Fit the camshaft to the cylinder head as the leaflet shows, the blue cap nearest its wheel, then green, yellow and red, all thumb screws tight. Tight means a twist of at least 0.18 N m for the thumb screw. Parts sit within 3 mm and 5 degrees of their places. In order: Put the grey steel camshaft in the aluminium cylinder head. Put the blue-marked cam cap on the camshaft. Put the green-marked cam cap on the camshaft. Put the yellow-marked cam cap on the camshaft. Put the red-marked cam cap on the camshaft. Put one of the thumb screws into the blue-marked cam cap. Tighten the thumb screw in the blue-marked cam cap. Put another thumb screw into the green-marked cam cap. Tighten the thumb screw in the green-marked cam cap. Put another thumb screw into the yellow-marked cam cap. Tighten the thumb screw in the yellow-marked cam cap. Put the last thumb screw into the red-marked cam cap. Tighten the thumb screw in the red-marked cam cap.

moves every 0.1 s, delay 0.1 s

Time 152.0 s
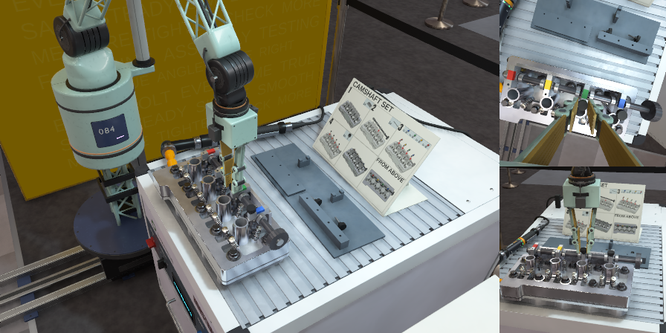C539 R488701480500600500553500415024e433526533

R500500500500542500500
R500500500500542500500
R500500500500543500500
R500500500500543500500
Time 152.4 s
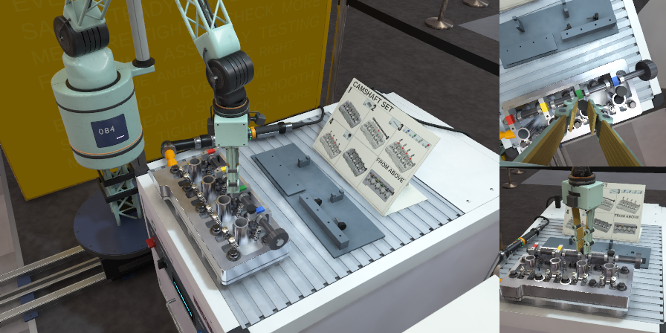C539 R488701480500600500502500400024e433526533

R500500500500542500500
R500500500500542500500
R500500500500542500500
R500500500500542500500
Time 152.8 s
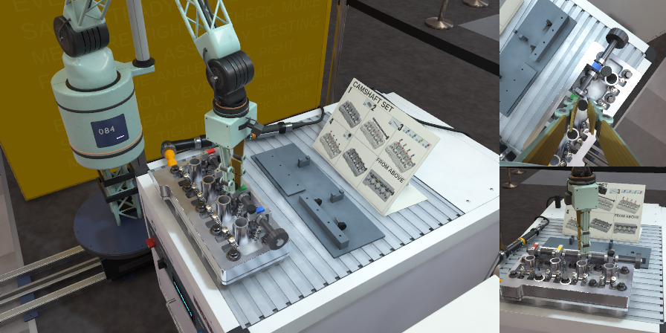C539 R488701480500600500438500421024e434526533

R500500500500542500500
R500500500500543500500
R500500500500543500500
R500501500500542500500
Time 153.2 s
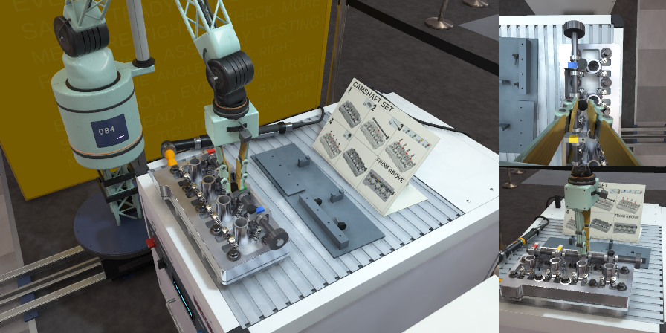C539 R488701480500600500404500471024e433526533

R500501500500542500500
R500502500500542500500
R500502500500542500500
R500502500500542500500
